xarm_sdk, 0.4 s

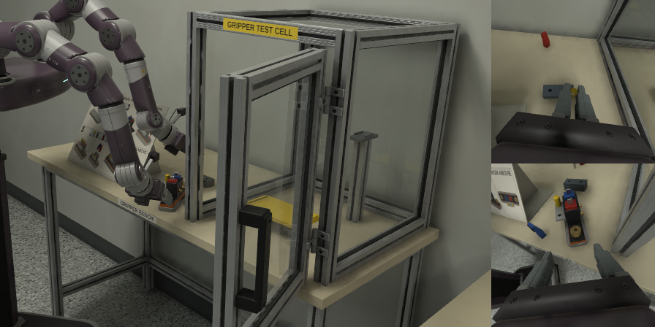R 483 -72 61, 7 79 -62, 100 -9 0, 76. L 545 196 120, 57 54 -62, 69 -72 1, 14. Base. Camera 965 -1600 711, -13 94 -32, 99 16 4
right.set_servo_cartesian([483.2, -72.0, 61.4, -179.7, -52.0, 84.8])
right.set_gripper_position(683)
left.set_servo_cartesian([544.6, 195.9, 120.4, 179.3, -51.9, 44.4])
left.set_gripper_position(122)
base.move(0.0, 0.0, 0.0)

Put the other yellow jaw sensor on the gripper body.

right.set_servo_cartesian([483.1, -72.2, 61.5, -179.8, -51.9, 84.8])
right.set_gripper_position(688)
left.set_servo_cartesian([494.1, 122.8, 149.9, 179.7, -52.2, 29.5])
left.set_gripper_position(0)
base.move(-0.1, 0.0, 0.0)
